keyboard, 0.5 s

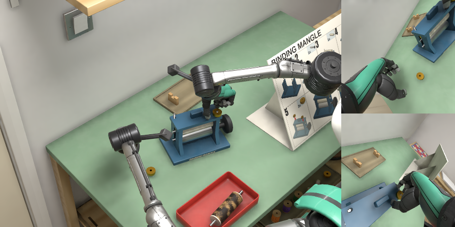R 130 1015 1050, -1 100 0, 57 0 82, 25, tips 15 19 124, 15 74 125, 6 43 74, -10 41 65, -21 39 60. L -103 1064 909, 0 100 0, 14 0 -99, 56, tips 15 -11 124, 21 -82 126, 4 -82 125, -13 -83 121, -28 -85 109. Base. Camera 1967, 0 70 71, 100 -1 0

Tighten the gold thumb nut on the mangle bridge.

R> x21 thumb 1 14 -2 index 1 -11 -2 middle 0 0 -3 ring 0 -1 -3 little 1 0 -3 L> x1
